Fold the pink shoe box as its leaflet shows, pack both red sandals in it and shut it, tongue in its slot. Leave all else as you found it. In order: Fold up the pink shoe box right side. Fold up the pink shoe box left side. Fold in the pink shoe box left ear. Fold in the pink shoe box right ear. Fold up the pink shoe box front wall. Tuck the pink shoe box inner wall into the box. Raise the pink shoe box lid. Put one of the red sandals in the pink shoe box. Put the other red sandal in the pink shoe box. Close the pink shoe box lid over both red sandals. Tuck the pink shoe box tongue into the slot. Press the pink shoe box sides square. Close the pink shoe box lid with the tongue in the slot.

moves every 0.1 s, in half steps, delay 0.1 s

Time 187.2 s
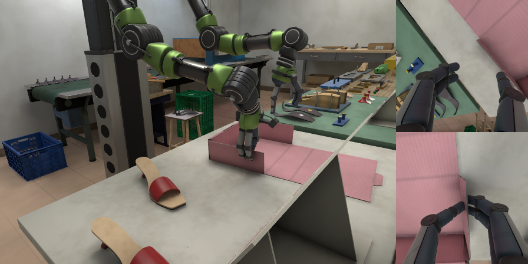C519 R534589440500600499443500418000t500499641i512512645m488512645e453504468 L585567505532595500405532498071t500575646i512487647m488487646e513506556

L514500504496544490500
L516500502496544490500
L516500502496544490500
L516500500498544490500
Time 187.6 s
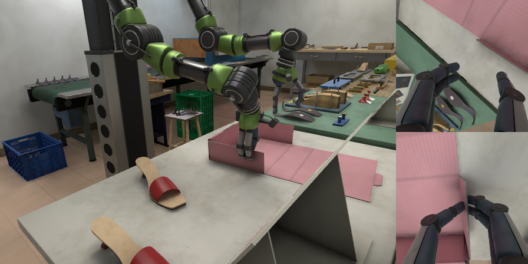C519 R534589440500600499443500418000t500499641i512512645m488512645e453504468 L587567505536593490409537519071t500575646i512487647m488487646e513506557

L516500500498544490500
L516500498496542490500
L516502498496542492500
L516502498496544492500
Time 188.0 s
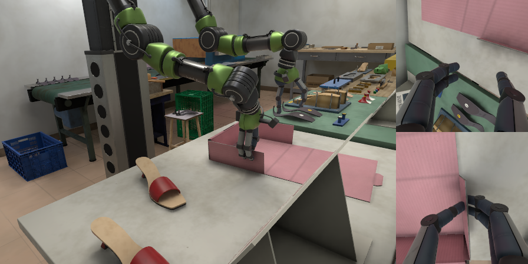C519 R534589440500600499443500418000t500499641i512512645m488512645e453504468 L590567504537590479419543540071t500575646i512487647m488487646e513507558

L516502498496544490500
L514502496496544490500
Rt500521487i500476488 L512502496496544490500
L512502494494544490500
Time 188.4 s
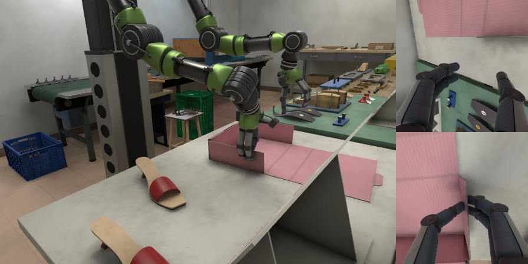C519 R534589440500600499443500418000t500499641i512512645m488512645e453504468 L593568503534588467434547559071t500575646i512487647m488487646e513507559

R498498500 L512504494492544492500
L512506492490542494500
L512508494490542494500
L512510494488542494500
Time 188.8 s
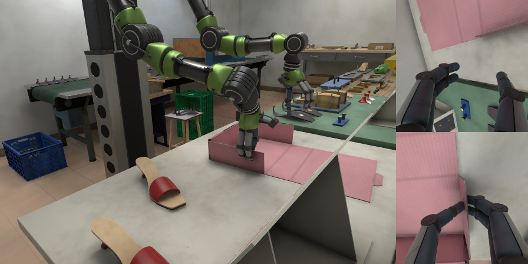C519 R534589440500600499443500418000t500498642i512511645m488511645e453504468 L595569501528585455453553571071t500575646i512487647m488487646e514506560

L510510494488542494500
L510512492488542494500
L512512492490544494500
L510514490490544494500
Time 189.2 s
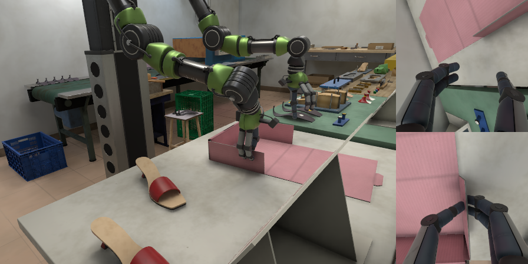C519 R534589440500600499443500418000t500498642i512511645m488511645e453504468 L598571500516580442477560577071t500575646i512487647m488487646e517505560

L510514490490540496500
L506508494492528496500
hold
L498498500
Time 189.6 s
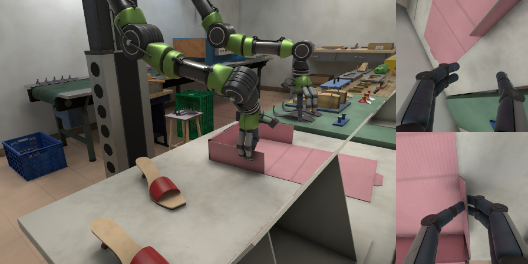C519 R534589440500600499443500418000t500498642i512511645m488511645e453504468 L599573498507577436493564577071t500575646i512487647m488487646e521503560

hold
L496498500500500500500
hold
L498498500t500494503i500500501m500501501
Lt500466510i500501504m500502503
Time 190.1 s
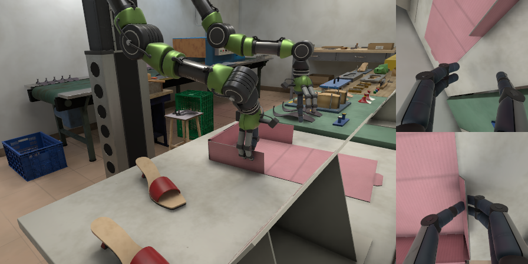C519 R534589440500600499443500418000t500498642i512511645m488511645e453504468 L599573498506577436493564577071t500575646i512487647m488487646e521503560

Lt500433508i500503506m500503507
Lt500409492i500504507m500504507
Lt500414474m500504505
Li500504502
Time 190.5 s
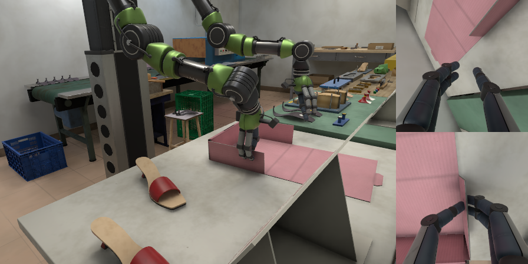C519 R534589440500600499443500418000t500498642i512511645m488511645e453504468 L599573498506577436493564577000t500500652i512487654m488488654e521503560

Lt500470481i500499501m500503500
Lt500483489i500505499m500508498
Lt500492493i500517491m500514491
Lt500505499i500515475m500515475
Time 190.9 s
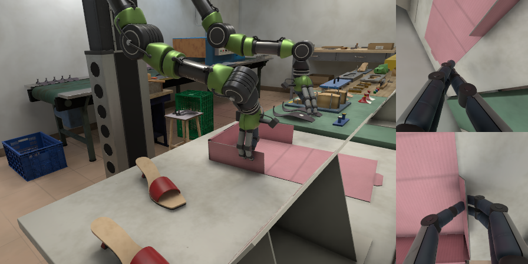C519 R534589440500600499443500418000t500498642i512511645m488511645e453504468 L599573498506577436493564577000t500479644i512478657m488479657e521503560

Lt500516500i500513459m500513459
Lt500520501i500504459m500504459
Li500500471m500500472
Lt500521509i500498486m500499483
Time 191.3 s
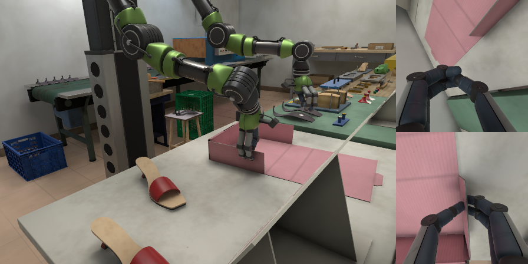C519 R534589440500600499443500418000t500498642i512511645m488511645e453504468 L599573498506577436493564577000t500477631i512488624m488488624e521503560

Rt500521487m500476487 Li500499491m500500488
Lt500525517i500499493m500500490
Lm500500490
Lm500500490
Lt500526518i500499494m500499490
hold
Lt500522516i500498494
Lt500527519m500499491
Lt500526519i500498494m500499491
Lt500525518m500499491
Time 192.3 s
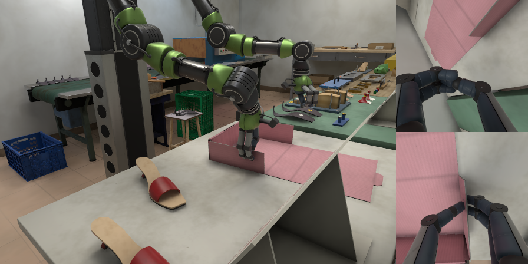C519 R534589440500600499443500418000t500498642i512511645m488511645e453504468 L599573498506577436493564577000t500474623i512485617m488485617e521503560

Lt500523517
Lt500529520
Lt500528520
Lm500499492
hold
hold
hold
hold
Lt500528521m500499491
hold
Li500498494
Lt500527519
Lt500526519
Lt500525519
Li500498495m500499492
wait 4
L496498500
hold
hold
Lt500527521i500497499m500498496
Lt500542526i500487514m500489512
Lt500576530i500464528m500465528
Rt500520488 Lt500597523i500447528m500447529
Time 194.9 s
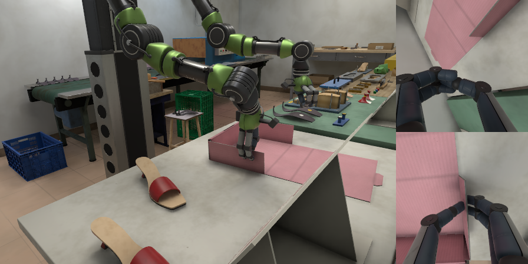C519 R534589440500600499443500418000t500498642i512511645m488511645e453504468 L599573498506577436493564577000t500475625i512485620m488486619e521503560

Lt500597515i500440519m500435519
Li500464503m500444505
Lt500526491i500484497m500479496
Lt500508496m500496498
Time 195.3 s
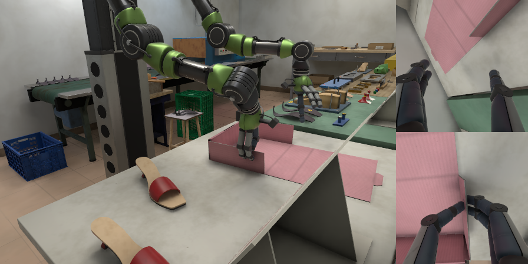C519 R534589440500600499443500418000t500498642i512511645m488511645e453504468 L599573498506577436493564577124t500570649i512429648m488427648e521503560

Li500497499m500500499
Lt500494503i500503501m500504501
Lt500468510i500518507m500515506
Lt500434509i500541511m500537510
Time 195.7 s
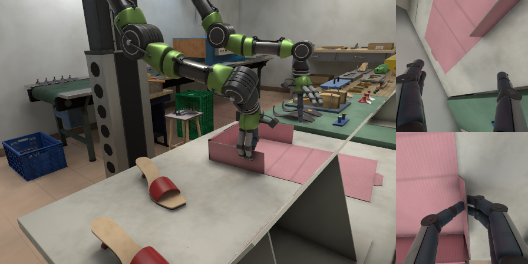C519 R534589440500600499443500418000t500498642i512511645m488511645e453504468 L599573498506577436493564577126t500576646i512424646m488425647e521503560

Lt500410494i500551509m500557508
Lt500414477i500546504m500546505
hold
Lt500473483i500515499
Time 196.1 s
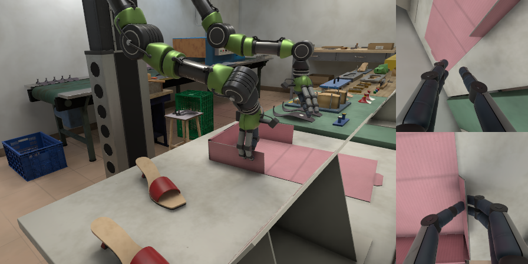C519 R534589440500600499443500418000t500498642i512511645m488511645e453504468 L599573498506577436493564577000t500480644i512475657m488475657e521503560

Lt500491494i500509499m500508499
Lt500496496i500524489m500517492
Lt500507500i500519475m500518476
Lt500517501i500512457m500514458
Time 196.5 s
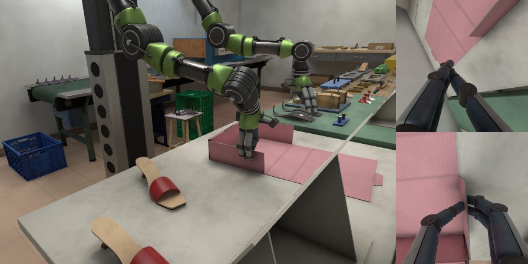C519 R534589440500600499443500418000t500498642i512511645m488511645e453504468 L599573498506577436493564577000t500479644i512478657m488477657e521503560

Lt500521502i500505461m500507460
Li500499472m500500470
Lt500522510i500498483
Lm500500487
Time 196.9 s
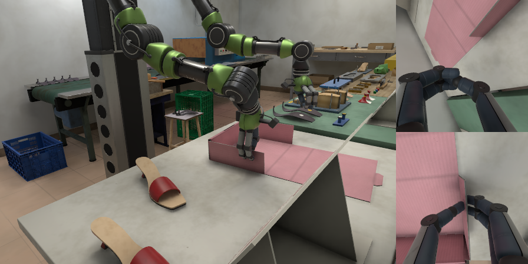C519 R534589440500600499443500418000t500498642i512511645m488511645e453504468 L599573498506577436493564577000t500476629i512487622m488487623e521503560

Li500500489
Lt500525515i500507504m500507504
Lt500523513i500509500m500509500
Lt500524514i500510495m500510495
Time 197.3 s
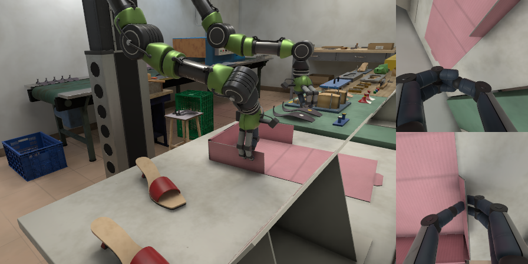C519 R534589440500600499443500418000t500498642i512511645m488511645e453504468 L599573498506577436493564577000t500481629i512491622m488491623e521503560

Lt500526514i500512490m500512489
Lt500527515i500512489m500512489
Lt500528515i500512488m500512488
Lt500529515i500512487m500512487
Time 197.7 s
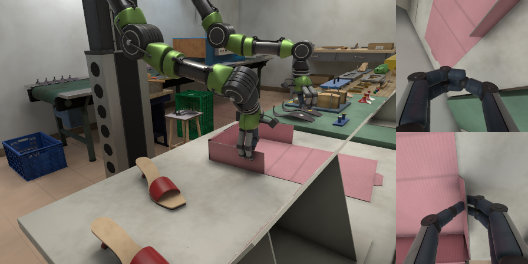C519 R534589440500600499443500418000t500498642i512511645m488511645e453504468 L599573498506577436493564577000t500487630i512498622m488497623e521503560

Lt500530515i500512486m500512487
Lt500530516i500512486m500513486
Lt500531515i500512486m500513486
Lt500531515i500513485m500513486
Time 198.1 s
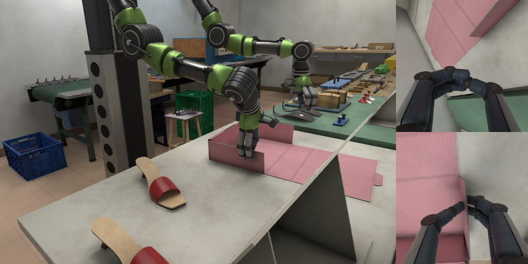C519 R534589440500600499443500418000t500498642i512511645m488511645e453504468 L599573498506577436493564577000t500493631i512504623m488503623e521503560

Lt500531514i500513485m500513485
Lt500531514i500513485m500513485
Lt500532513i500513485m500513485
Lt500532513i500513484m500513484
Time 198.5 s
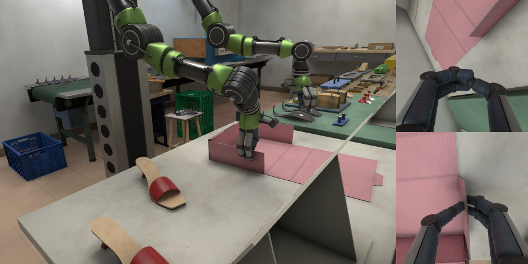C519 R534589440500600499443500418000t500498642i512511645m488511645e453504468 L599573498506577436493564577000t500499633i512510624m488509624e521503560

Lt500532512i500512485m500513484
Lt500532512i500511486m500511485
Lt500532511i500509487m500510486
Lt500532511i500508488m500509487
Lt500532511m500508488
Lt500532511i500506489
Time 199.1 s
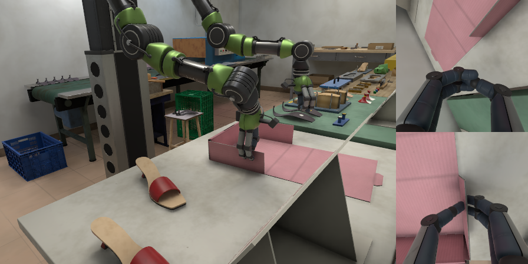C519 R534589440500600499443500418000t500498642i512511645m488511645e453504468 L599573498506577436493564577000t500506633i512517624m488516624e521503560

Lt500531510m500506489
Li500505490
Lt500530510i500505490
Lt500528510m500505490
hold
hold
Lt500527510
hold
hold
Lt500526510
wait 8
Lm500504491
Lt500530512i500496501m500496501
Lt500543516i500470521m500470521
Lt500557516i500439529m500438528
Lt500565513i500412522m500412522
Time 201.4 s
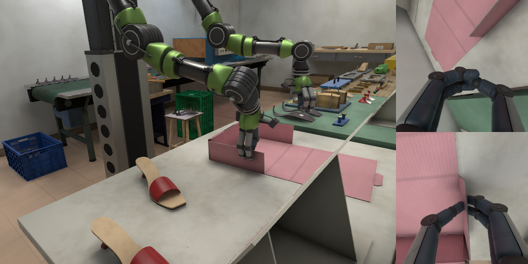C519 R534589440500600499443500418000t500498642i512511645m488511645e453504468 L599573498506577436493564577000t500507636i512516629m488515629e521503560

Li500414515m500414515
Lt500568508i500418510m500418509
Lt500534493i500459493m500464492
hold
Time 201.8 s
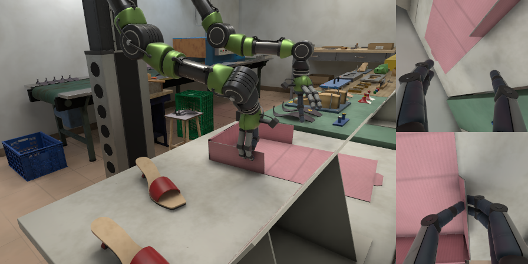C519 R534589440500600499443500418000t500498642i512511645m488511645e453504468 L599573498506577436493564577117t500568649i512434649m488433649e521503560

Lt500506497
L498496502
Re502508500 Lt500500499i500500499e502506498
R498496500e498518502 Li500501500m500500501e502516500
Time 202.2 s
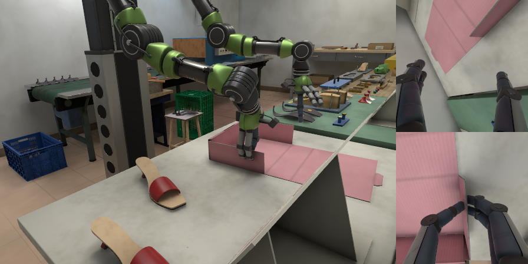C519 R534589440500600499443500418000t500498642i512511645m488511645e453504468 L599573498506577436493564577126t500576646i512425646m488425646e521503560

Re496530502 Le500528500
Re494538504 L498496500t500499500m500501501e500534500
Re494544504 Le500540500
Re494550504 Lm500501500e500544500
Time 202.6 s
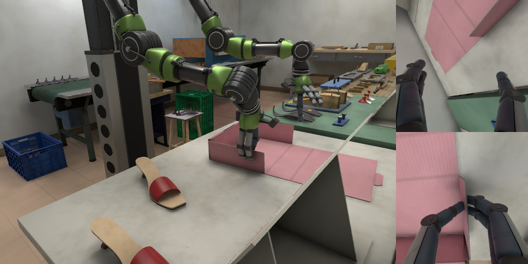C519 R534589440501600499443500418000t500498642i512511645m488511645e452509469 L599573498507577436493564577126t500575645i512426646m488425647e520507560

Re494552504 Le500548500
Re496554504 Le502550498
Re496554502 Le504550498
Re498554502 Le504550498
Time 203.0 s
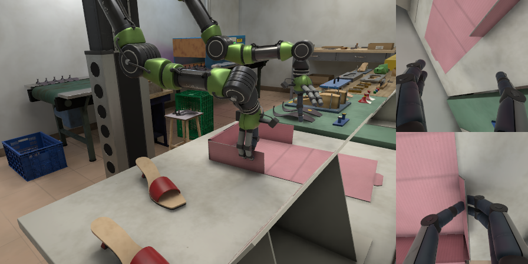C519 R534589440500600499443500418000t500498642i512511645m488511645e450518470 L599573498507577436493564577126t500575646i512426646m488426647e520516560

R498498502e500552500 L498498500e506548496
Re502548500 Le506544496
Re502544498 Le506540496
Re504536498 Le506534496
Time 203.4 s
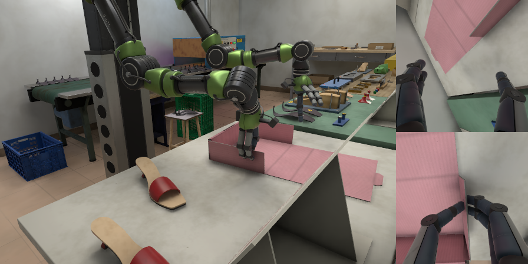C519 R534589440500600499443500418000t500498642i512511645m488511645e449528471 L599573498507577436493564577126t500575646i512426646m488426647e520524560

R498500502e504530498 L498500500e506528496
Re504522498 Le506520496
hold
hold
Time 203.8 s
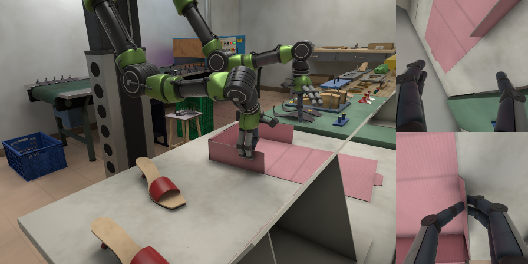C519 R534589440500600499443500418000t500498642i512511645m488511645e449534471 L599573498506577436493564577126t500575646i512426646m488426647e520531560

hold
hold
R492494504498500498500 L498502498494502500500t500494500i500507500m500506500
R486488508496500494500 L498504494488506500500t500488500i500513500m500512500
R482484512494500492500 L496506492484508500500t500489500i500512500
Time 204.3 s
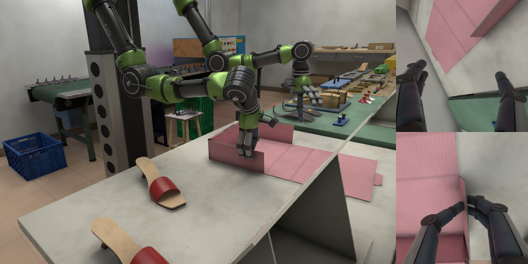C519 R533588440501600499443500418000t500498642i512511645m488511645e449534471 L599573497506576435493565576124t500571646i512430647m488430647e520531560

R482482514494500490500 L496506492484508500500t500489499i500511499m500510499
R482484514494500490500 L496508490484508500500t500490500i500505500m500510500
R482484512494500490500t500520488i500476486m500476486 L498508488484508500500t500496500i500505500m500504500
R482486512494500492500 L498508488484508500500t500496500i500504500m500504500
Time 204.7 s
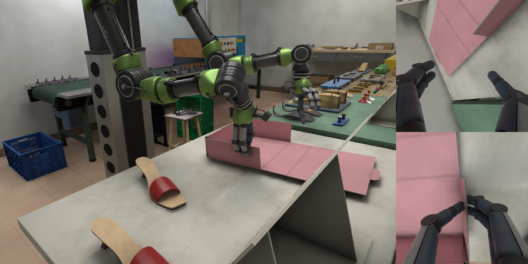C519 R530585442507600495443500418000t500498642i512511645m488511645e442538475 L598575495502569427497573569096t500557646i512443646m488444647e520531562

R480486512494500492500 L498508488484508500500t500497500
R480486512494500492500 L496508488484510502500t500487501i500509501m500509501
R478486512494500490500 L496508488484510502500t500498500i500503500m500502500
R480486514494500490500 L496508486482508500500t500502499i500499500
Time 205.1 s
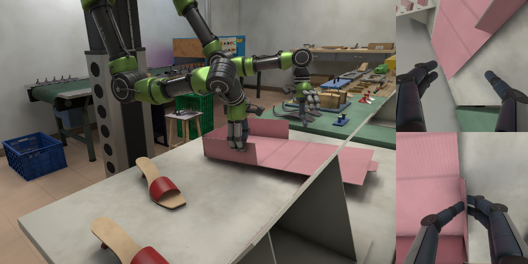C519 R528583444511599492443499418000t500498642i512511645m488510645e438540478 L598576493498562422500578562084t500550646i512449647m488448647e521531562

R480488514494500490500 L496508486482508500500t500505499i500497500
R480486514494500492500 L496508486482508500500
R480486514494500492500 L496508486484508500500
R480486514494498492500 L496508486484508500500
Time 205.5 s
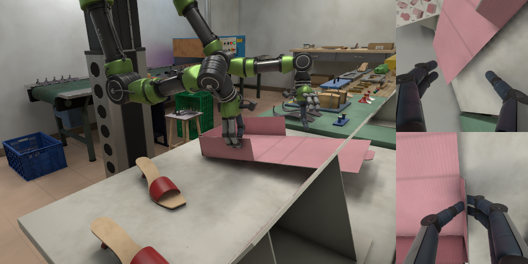C519 R524581446517598488443499418000t500498642i512511645m488510645e431542482 L598578490493553415503585553089t500554645i512447647m488447647e522531563

R480488514494498490500 L496508486484508500500
R480488514494500490500 L498506486484508500500
R480488514494500490500 L498506486484508500500
R480486514494500490500 L498506488484510500500
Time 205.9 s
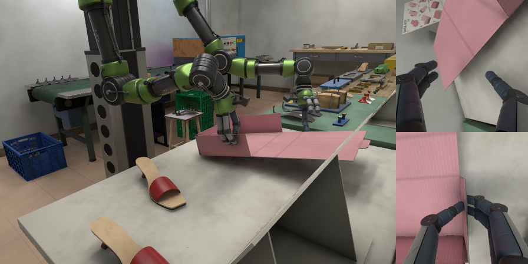C519 R521579449522596484443500418000t500498642i512511645m488510645e426543485 L597579487489545411505589544089t500554645i512447647m488447647e524530563

R480486514496500492500 L496508490484508500500
R486490510496500494500 L498506492488506500500
L498502496
hold
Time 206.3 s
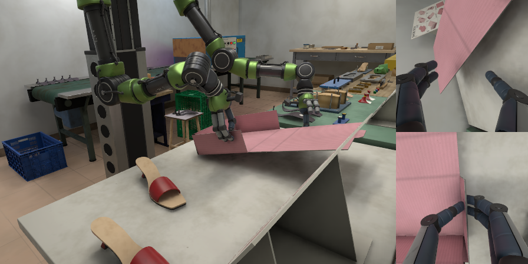C519 R519577450526595482443500418000t500498642i512511645m488510645e422544488 L597580486485538409507593537089t500554645i512447647m488447647e526528563

hold
L494498492496502502500
L492500484492502502500
L490502476490502502500
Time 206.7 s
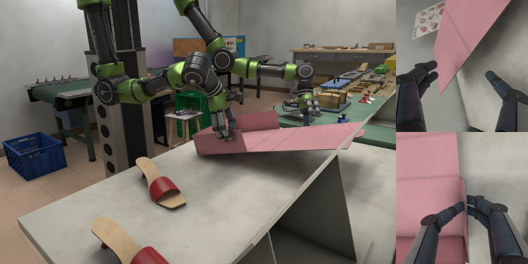C519 R519577450526595482443499418000t500498642i512511645m488510645e422544488 L597580485484537408506593536089t500554645i512447647m488447647e526528563

L490506476490502502500
R500504498502500502500 L490504474490504502500
R504508494506500506500 L490506476488504502500
R508512494506500508500 L490504474488504502500
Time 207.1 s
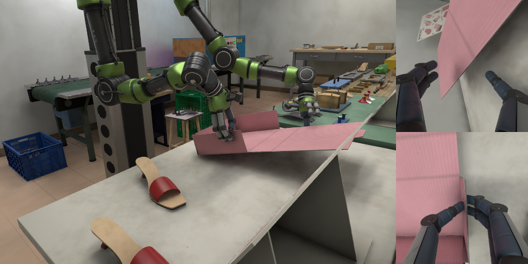C519 R519578450525595482443500418000t500498642i512511645m488510645e422544488 L596581481482531407506595530089t500554645i512447647m488447647e527527561

R510512494506500508500 L490506474488502502500
R508512494506500510500 L492504474488502502500
R506510494508500510500m500477487 L494504476490504502500
R504512494508500510500 L496500484
